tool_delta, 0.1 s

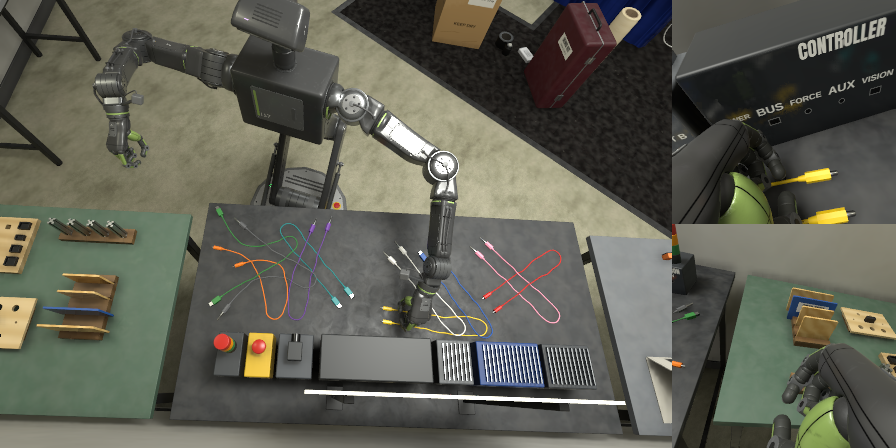R -535 1027 642, 35 93 -15, -36 -1 -93, 4, tips 17 33 106, 18 61 108, 6 44 74, -10 40 66, -21 39 59. L 272 1227 214, -38 92 -3, -7 0 100, 5, tips 18 -33 107, 18 -61 108, 6 -44 75, -10 -40 66, -21 -39 60. Base. Camera 1258, 5 92 40, 100 -6 0

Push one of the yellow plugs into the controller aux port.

R500500500500500500500t500500500i500500500m500500500r500500500l500500500 L501501503497500510501t499500500i500500500m500500500r500500500l500500500 B500500500
